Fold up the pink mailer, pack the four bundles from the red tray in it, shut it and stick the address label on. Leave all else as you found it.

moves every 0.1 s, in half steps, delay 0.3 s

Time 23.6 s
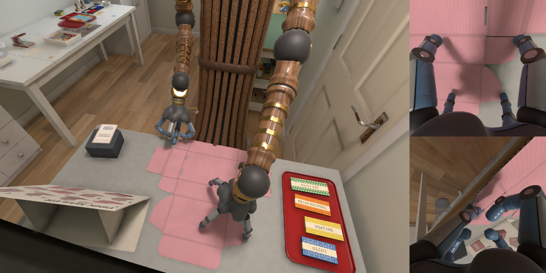C548 R474683403489584447483446418014t500500678i534500632m500534632r466500632e480594541 L532678321491599514584500554196t500610679i610500679m500390679r391500679e573565399

R532464514497508503500t500499501 L486484540490500494500r499500500
R570482522491514504500t500504498 L472500561486500491500
R595498524487518505500t500505498 L468520568483500489500
R604506524487520505500t500504498e543494509 L472530557486500491500
R605508522487520505500e536498498 L481540537490500494500
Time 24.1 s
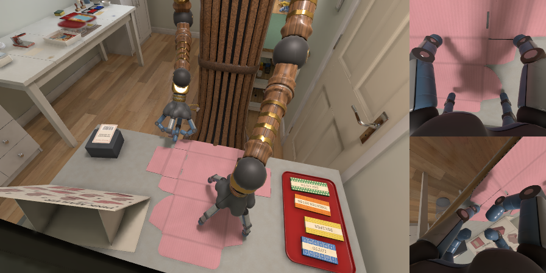C548 R478678405486583446480444419020t500495681i534500632m500534632r466500632e482593545 L529675326494599509584500554196t500610679i610500679m500390679r390500679e577578412

R607504520487520505500e515504484 L491544516
R597508514487518505500e495514468 L499534504
R583520506491514504500e496518454 L501524504
R562532495494508501500 Li498498501
R544540484 Lt500498501r501499500
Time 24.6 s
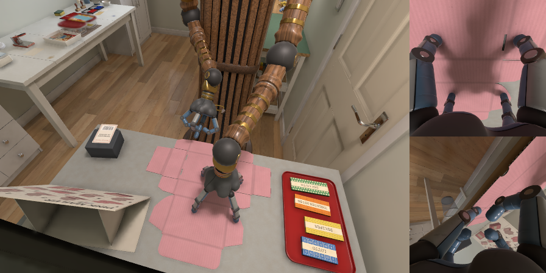C548 R506678411472575440469434432015t500500679i534500632m500534632r466500632e488593543 L524682335500600500584500554196t500611678i611502678m501391679r390501679e576582420

R524534478 Lt500497501i498497501r501498500
R507518476 Lm498499500
R498504482 Lt500496502i497496501
R498500492
Lt500495502i497495501r501497501
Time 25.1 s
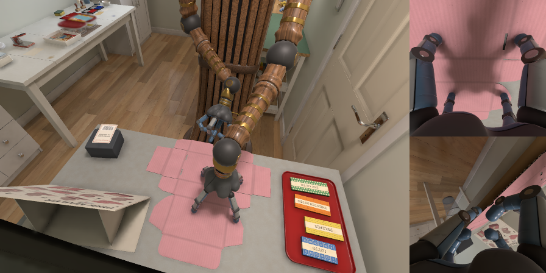C548 R519687408467572438466430437015t500500679i534500632m500534632r466500632e489597531 L524682335500600500584501554196t500612678i611502678m501391679r390501678e576582420

Lt500495502i497495501m498498500
hold
Lt500495502i496496502
R500500498 Lt500494502
R499502496 Lm498499499r501497500
hold
Lt500494502r502497500
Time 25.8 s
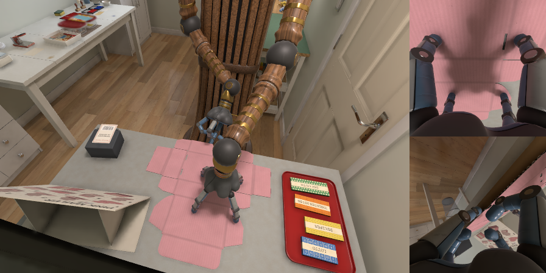C548 R519687406468572439466431436015t500500679i534500632m500534632r466500632e489597530 L524682335500600500584500554196t500611679i611500679m500390679r390500679e576582420

Lm497499500
Li495497501r502497501
R498498498 Lt500493502m497500500
R498490498
R499482496
R498476490 Li495498502
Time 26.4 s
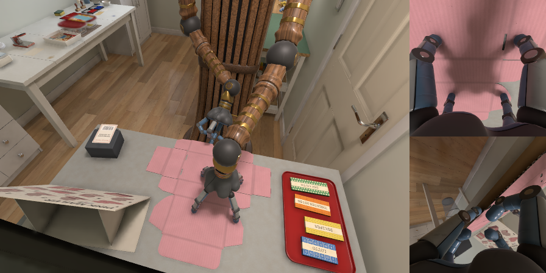C548 R519687406468572439466431436015t500499679i534500632m500534632r466500632e489597529 L524682335500600500584500554196t500611678i610499678m500390678r390500678e576582420

R496472480t500502499 Lr503497502
R492466471t500504498 Lt500493503m498501501
R489460459t500506497 Lt500493503i494499503
R487456452t500508496
R487456448t500509495 Li494501502m500503501r504498501
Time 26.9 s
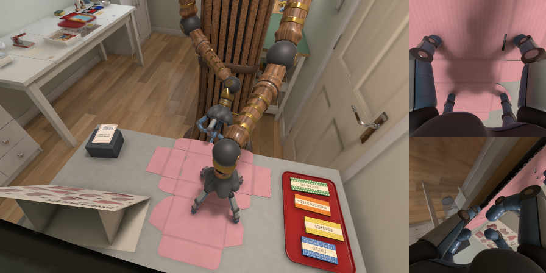C548 R518681403468573439466431436020t500495681i534500632m500534632r466500632e489597530 L524682335500600500584500554196t500610679i610498678m498388678r389499679e575582419

R485464442t500510495 Li494501502
R484476436t500509495 Lm500504502r505499501
R486492436t500509495 Li494502502
R486506437 L502524510m501504503
R487518439 Lt500494502i494503503m501505502r505499502
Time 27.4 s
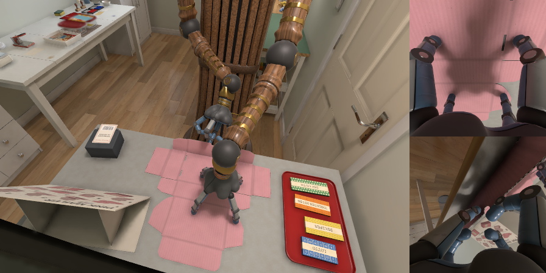C548 R515672389468573439466431436016t500499680i534500632m500534632r466500632e488599521 L524682335500600500584499554196t500609679i610498679m499388678r389499678e575582419

R489524447
R493518469t500501500 Lr505500502
Li495503502m501505502
Rt500498501 Lm502505502
Rt500494503 Lt500495501
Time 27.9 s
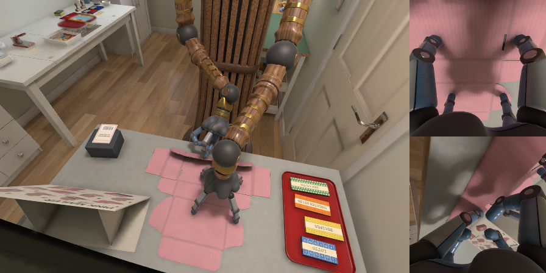C548 R512676377467572439466431436006t500508674i534500632m500534632r466500632e485600508 L524682334500600500584500555196t500609679i610499679m499389679r390499678e575582419

Rt500492504 Li495504501
Rt500494503 Lm503506501r506500502
R498504492t500492505 Lm503506502
Rt500492505 Li495505502r506501502
Rt500491505 Lt500494502m503506502
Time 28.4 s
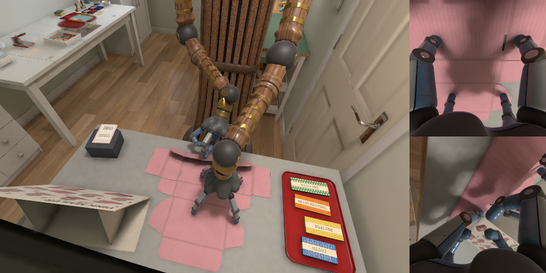C548 R512676377468572439466431436008t500507674i534500632m500534632r466500632e485600508 L524682334500600500584500555196t500610678i610499679m499389679r390499678e575582419

Rt500488506
Rt500488507 Lm503506502
Rt500487507 Lt500494503r506501503
Rt500487507
Rt500486508
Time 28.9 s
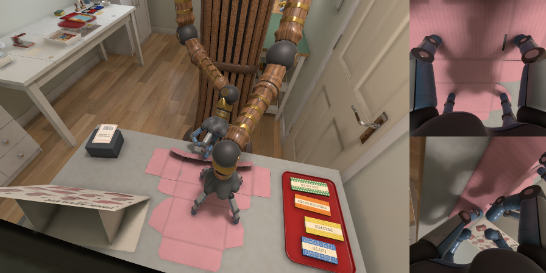C548 R512675376468572439466431437009t500505675i534500632m500534632r466500632e485600508 L524682334500600500584500555196t500610678i610500679m500390678r390500678e575582419

Rt500488507
Rt500486508 Lm503506503
Rt500484508 Lr506501502
Rt500484508 Li494505502
R499510496t500485507
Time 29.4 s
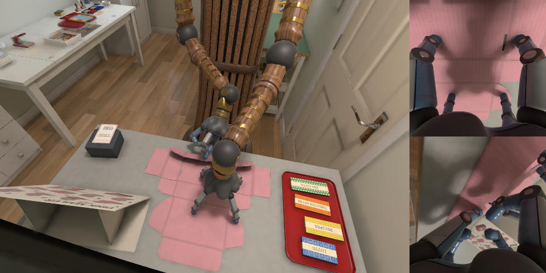C548 R512675376468572438466430437010t500505676i534500632m500534632r466500632e485600508 L524682334500600500584500555196t500610679i610500679m500390679r390500679e575581419

Rt500484507 Lm504506502
Rt500484508
Rt500481509
Rt500482509 Lt500493501
R501506504t500481509
R509490533t500481509
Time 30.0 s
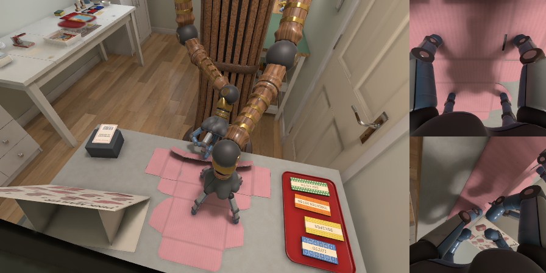C548 R512675376468572438466430437011t500503677i534500632m500534632r466500632e485600508 L524682334500600500583500555196t500610679i610500679m500390679r390500679e575582419

R518478564504496499500t500480509 Lr506501501
R519484576506486499500 Lm503506501
R509498572510476498500t500501500 Lt500493503i494503503
R492506557510468498500t500512495 Lr505501502
R474508539510464500500t500515493 L503524514500504500500m502506502
